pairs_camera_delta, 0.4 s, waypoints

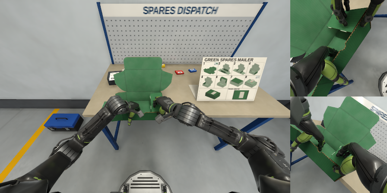R 67 74 555, -22 48 85, -30 -86 41, 40, tips 16 21 124, 21 70 125, 5 83 125, -12 82 122, -27 76 109. L -67 123 600, -3 75 66, -41 60 -69, 96, tips 15 12 123, 21 -104 125, 4 -107 125, -13 -107 122, -28 -105 102. Base. Head 0 45. Camera 532, 0 -71 -71

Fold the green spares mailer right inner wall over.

R: position x=+1 y=+4 z=+4 rotation rx=-1.3 ry=+0.3 rz=+0.2 grip=+4 thumb thumb_x=-1 thumb_y=-3 thumb_z=+0 index index_x=+0 index_y=+5 index_z=+1 middle middle_x=+0 middle_y=-3 middle_z=+0 ring ring_x=+0 ring_y=-8 ring_z=+0 little little_x=+0 little_y=+0 little_z=+0 | L: position x=+0 y=+6 z=+4 rotation rx=-1.6 ry=+0.0 rz=+1.0 thumb thumb_x=-1 thumb_y=+0 thumb_z=+1 index index_x=+0 index_y=-2 index_z=-1 middle middle_x=+1 middle_y=+2 middle_z=+2 ring ring_x=+0 ring_y=+0 ring_z=+0 little little_x=-1 little_y=+0 little_z=+0 | base forward=+0 left=+0 turn_left=+0.0
